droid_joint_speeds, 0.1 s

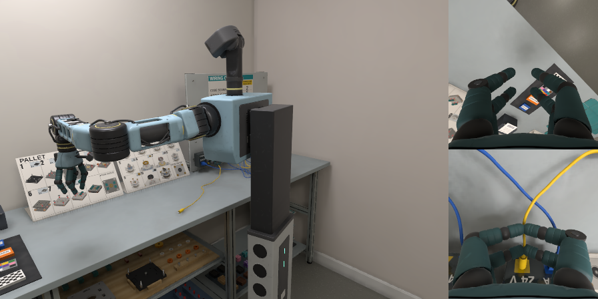R joints 61 63 -85 60 88 -62 -82, 495 -508 51, 7 -1 -100, 18 98 0, 0, tips 19 -5 109, 19 7 109, -19 7 109, -19 -6 108. L joints 70 83 -68 98 88 -92 -50, 436 453 251, 1 0 -100, -42 91 0, 24, tips 18 20 131, 19 -20 131, -19 -20 131, -19 20 131. Torso joints 831. Base. Camera -524 982 626, 52 -82 -25, -84 -53 -2

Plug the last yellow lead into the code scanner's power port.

[0.00, 0.00, 0.00, 0.00, 0.00, 0.00, 0.00, 0.87, 0.000, -0.015, 0.005, 0.000, 0.031, 0.006, 0.000, 0.024, 0.008, 0.000, -0.033, 0.007, 0.00, 0.00, 0.00, 0.00, 0.00, 0.00, 0.00, 0.78, 0.000, 0.000, 0.000, 0.000, 0.000, 0.000, 0.000, 0.000, 0.000, 0.000, 0.000, 0.000, 0.000, 0.000, 0.000, 0.00]
